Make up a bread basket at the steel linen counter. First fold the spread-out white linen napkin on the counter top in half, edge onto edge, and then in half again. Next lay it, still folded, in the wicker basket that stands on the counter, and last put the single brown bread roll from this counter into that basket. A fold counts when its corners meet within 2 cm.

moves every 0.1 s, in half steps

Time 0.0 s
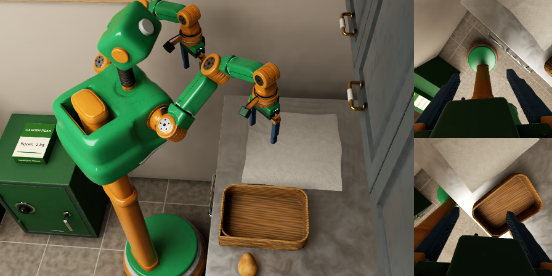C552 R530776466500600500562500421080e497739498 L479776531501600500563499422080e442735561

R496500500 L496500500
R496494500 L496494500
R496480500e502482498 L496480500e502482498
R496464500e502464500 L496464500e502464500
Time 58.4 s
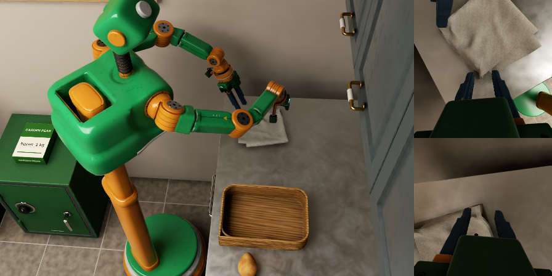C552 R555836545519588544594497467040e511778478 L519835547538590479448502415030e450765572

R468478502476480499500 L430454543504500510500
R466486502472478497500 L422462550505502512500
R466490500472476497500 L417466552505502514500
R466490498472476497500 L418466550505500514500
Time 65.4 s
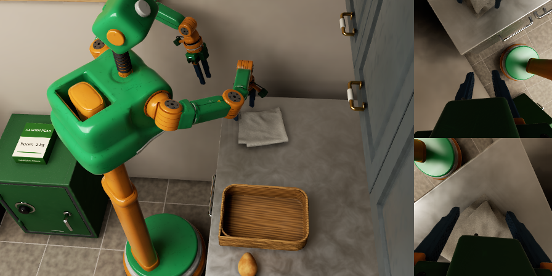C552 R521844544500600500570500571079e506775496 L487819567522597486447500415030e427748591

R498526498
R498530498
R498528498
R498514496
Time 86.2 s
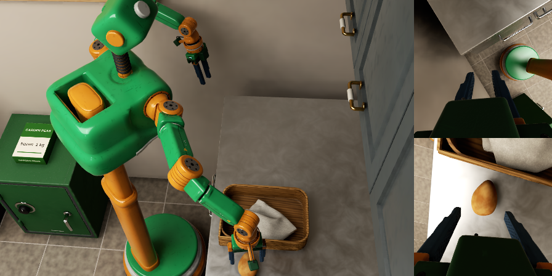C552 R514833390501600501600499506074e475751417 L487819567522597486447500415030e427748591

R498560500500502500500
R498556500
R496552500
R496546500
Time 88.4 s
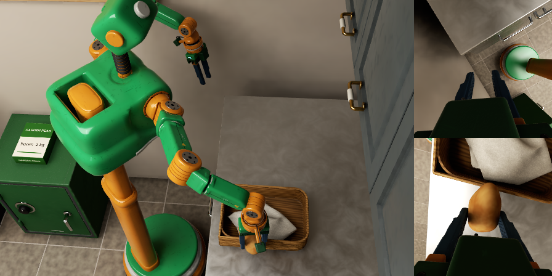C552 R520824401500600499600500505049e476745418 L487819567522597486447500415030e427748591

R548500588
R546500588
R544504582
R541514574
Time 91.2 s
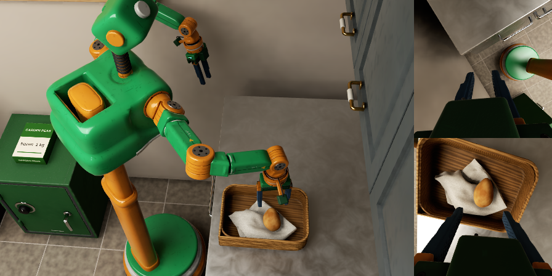C552 R536812427501600500600499505067e485745422 L487819567522597486447500415030e427748591

R496482500
R498498500502498500500
hold
hold
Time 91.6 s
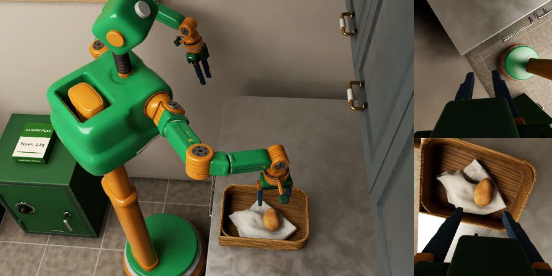C552 R536812427501600501600499506067e484745422 L487819567522597486447500415030e427748591

hold
R496498502
hold
hold
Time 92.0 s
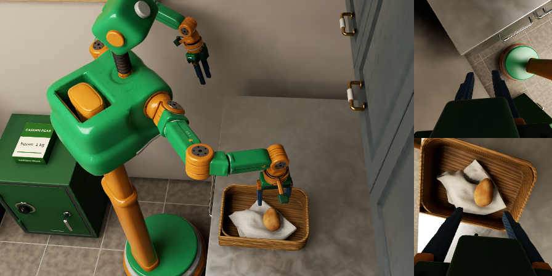C552 R535812427501600501600499506067e484745422 L487819567522597486447500415030e427748591

hold
hold
hold
hold
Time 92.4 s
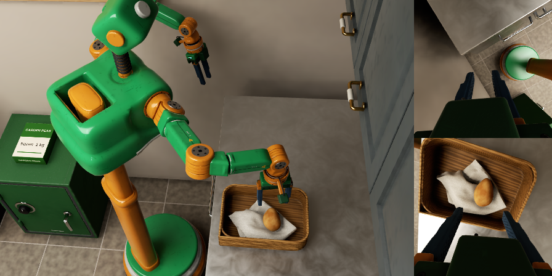C552 R535812427501600501600499506067e484745422 L487819567522597486447500415030e427748591

done
